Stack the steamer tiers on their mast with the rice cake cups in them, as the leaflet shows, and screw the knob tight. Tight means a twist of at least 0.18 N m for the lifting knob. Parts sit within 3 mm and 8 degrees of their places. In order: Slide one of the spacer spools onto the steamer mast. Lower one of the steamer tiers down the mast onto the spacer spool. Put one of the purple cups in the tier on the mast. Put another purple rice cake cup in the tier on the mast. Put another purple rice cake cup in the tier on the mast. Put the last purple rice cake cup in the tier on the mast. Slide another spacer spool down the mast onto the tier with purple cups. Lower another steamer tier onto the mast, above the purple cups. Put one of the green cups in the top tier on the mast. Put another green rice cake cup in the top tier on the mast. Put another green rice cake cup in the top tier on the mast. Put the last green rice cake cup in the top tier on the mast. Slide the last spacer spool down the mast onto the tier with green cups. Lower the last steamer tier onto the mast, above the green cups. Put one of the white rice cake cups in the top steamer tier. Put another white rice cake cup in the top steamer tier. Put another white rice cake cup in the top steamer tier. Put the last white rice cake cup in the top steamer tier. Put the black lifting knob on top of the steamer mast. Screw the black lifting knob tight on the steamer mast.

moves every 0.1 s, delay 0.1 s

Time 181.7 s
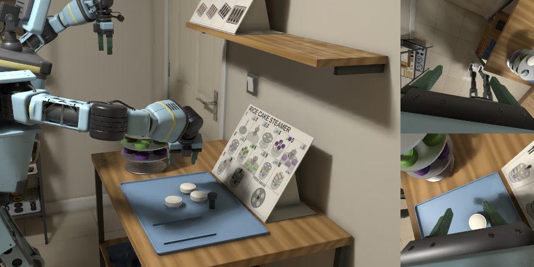C519 R489665635489587549598501520069e440602556 L397589773500600500548500412110e329570779

R511521479
R506516489
R503509496
R501504499
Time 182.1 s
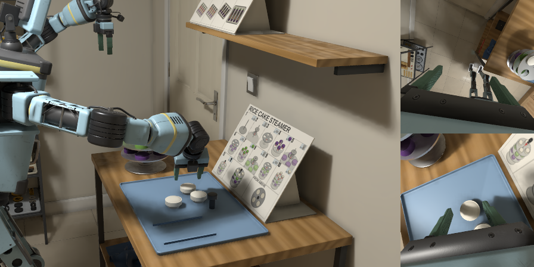C519 R493674626489587548598501520069e439606555 L397589773500600500548500412110e329570779

hold
hold
hold
R501507500501500499500
R502515499
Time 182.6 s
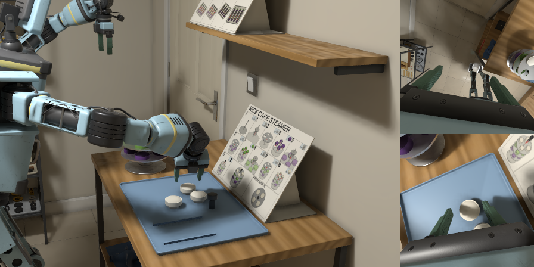C519 R493675626490587549598500520069e439607555 L397589773500600500548500412110e329570779

R501519499
R501516500
R501509500
R500503501
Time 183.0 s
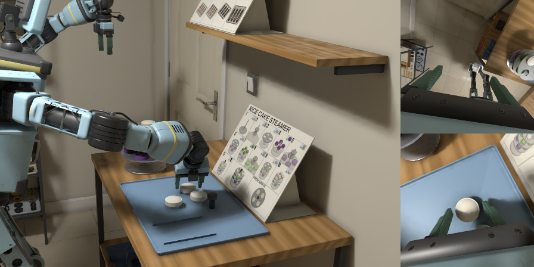C519 R494682626490587549598500520069e440609556 L397589773500600500548500412110e329570779

hold
R499500500500500500481
hold
hold
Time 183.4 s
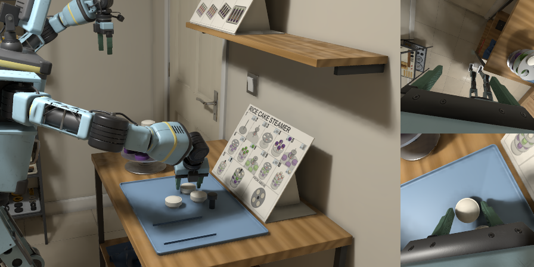C519 R494682626490587549598500520055e440610556 L397589773500600500548500412110e329570779

hold
R500499500
R500493500500500500497
R500486500
R500480500
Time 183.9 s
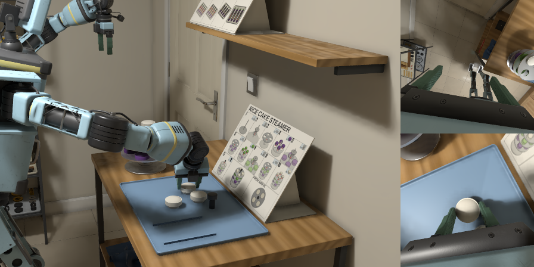C519 R494680626490587549598500520053e439609555 L397590773500600500548500412110e329570779

R500479500e499488497
R500481500
R500486500
R500494499
